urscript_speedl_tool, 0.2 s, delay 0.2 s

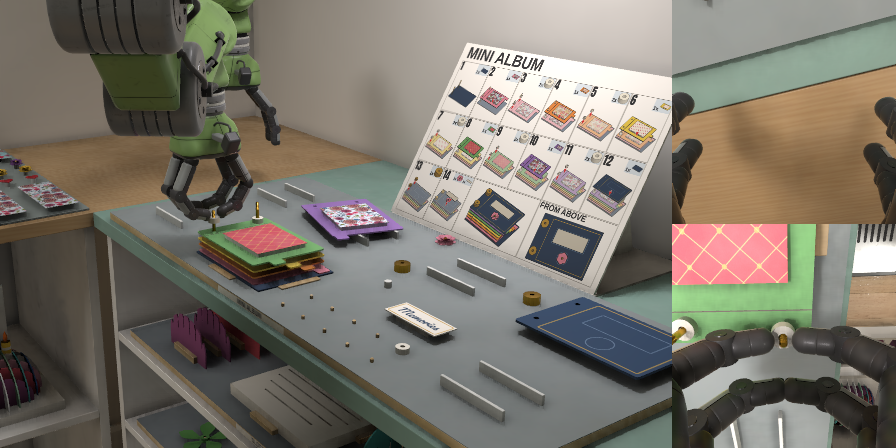R -178 417 1261, 0 100 0, -82 0 -57, 10, tips 18 -13 131, 18 13 131, -18 6 130, -18 -6 130. L -176 390 1615, 0 100 0, -94 0 -33, 122, tips 18 69 147, 18 -69 146, -18 -69 147, -18 69 147. Base. Camera 1277, 0 32 95, 100 -1 0

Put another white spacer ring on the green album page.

speedl(in_tool([0.003, 0.002, 0.015, 0.00, 0.00, 0.00]), a=5) # right
rq_move(255) # right
set_thumb([0.000, 0.000, 0.000]) # right
set_index([0.000, 0.000, 0.000]) # right
set_middle([0.000, 0.000, 0.000]) # right
set_ring([0.000, 0.000, 0.000]) # right
speedl(in_tool([0.000, 0.000, 0.000, 0.00, 0.00, 0.00]), a=5) # left
rq_move(9) # left
set_thumb([0.000, 0.000, 0.000]) # left
set_index([0.000, 0.000, 0.000]) # left
set_middle([0.000, 0.000, 0.000]) # left
set_ring([0.000, 0.000, 0.000]) # left
set_base([0.000, 0.000, 0.00])
